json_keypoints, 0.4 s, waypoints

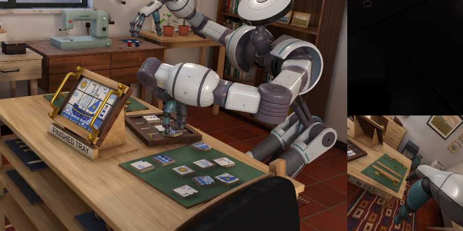R 560 -430 294, 0 0 -100, 98 21 0, 119, tips 21 -14 152, 30 130 154, 6 130 155. L 666 258 54, -3 17 -99, 82 57 7, 67, tips 21 -14 153, 30 -101 155, 5 -101 154. Base. Camera 1341 1846 693, -37 -87 -32, -93 36 8
{"right": {"points": [559.7, -429.3, 414.4, 491.6, -444.1, 294.5, 627.7, -415.6, 294.4], "thumb": [21.3, -13.5, 151.9], "index": [29.9, 129.6, 153.6], "middle": [5.7, 130.3, 154.5]}, "left": {"points": [669.1, 238.2, 172.3, 701.3, 282.9, 57.3, 630.4, 233.3, 50.8], "thumb": [21.0, -14.3, 153.3], "index": [29.5, -101.5, 154.5], "middle": [5.4, -101.5, 154.0]}, "base": [0.0, 0.0, 0.000]}

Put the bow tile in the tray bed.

{"right": {"points": [559.6, -429.5, 414.3, 491.6, -444.2, 294.4, 627.6, -415.7, 294.2], "thumb": [21.3, -13.4, 152.0], "index": [30.0, 129.5, 153.6]}, "left": {"points": [669.5, 237.3, 162.1, 702.0, 282.5, 47.2, 630.7, 232.5, 40.5], "thumb": [21.1, -13.7, 153.1], "index": [29.5, -101.6, 154.6]}, "base": [0.0, -0.1, 0.000]}
